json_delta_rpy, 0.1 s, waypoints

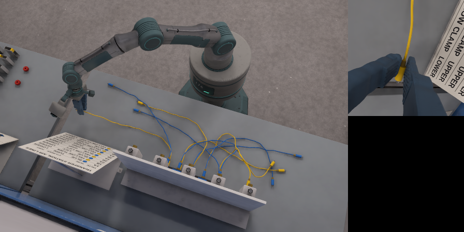R 716 -357 74, 32 12 -94, 89 31 34, 10. Base. Camera 866 412 1437, -27 -26 -93, -60 80 -5

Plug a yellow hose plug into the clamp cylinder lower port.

{"arm": {"position": {"x": -0.3, "y": 1.6, "z": 1.0}, "rotation": {"roll": -0.1, "pitch": -0.1, "yaw": -0.1}, "grip": 0.05}, "base": {"forward": 0.1, "left": -0.5, "turn_left": 0.0}}
